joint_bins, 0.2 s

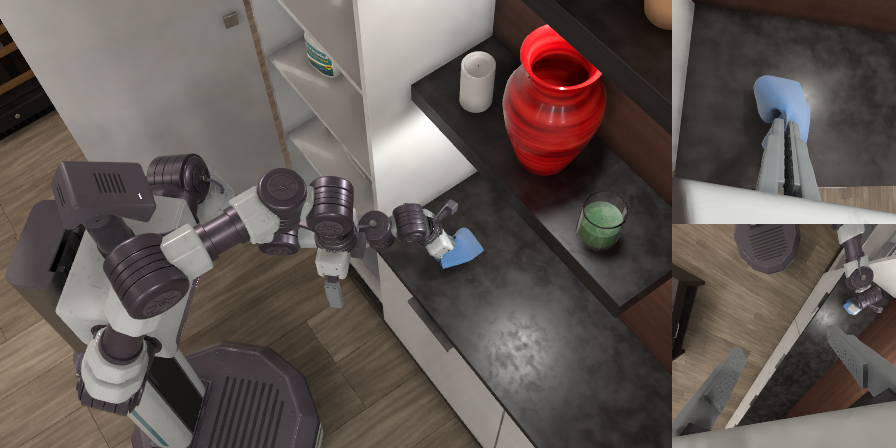R joints 161 -8 -137 81 -35 77 -171, 445 32 677, 0 0 -100, 0 100 0, 104. L joints 19 13 5 79 11 -72 17, 599 410 111, 41 28 -87, 57 -82 0, 4. Torso joints 738. Camera 685 -598 2037, -17 46 -87, 98 19 -9

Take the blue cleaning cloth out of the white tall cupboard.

128 128 128 128 128 128 128 255 129 127 124 119 130 136 130 0 128
